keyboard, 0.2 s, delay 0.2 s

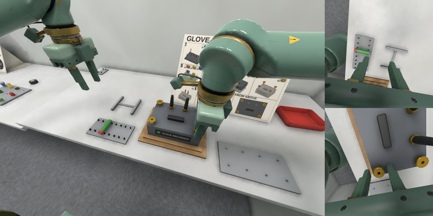R 108 272 187, 0 100 1, 29 -1 96, 38. L -242 195 321, 0 100 0, 27 0 96, 45. Base. Camera 1187, 0 70 71, 100 0 0

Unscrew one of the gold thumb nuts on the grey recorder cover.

R> r1 s1 e13
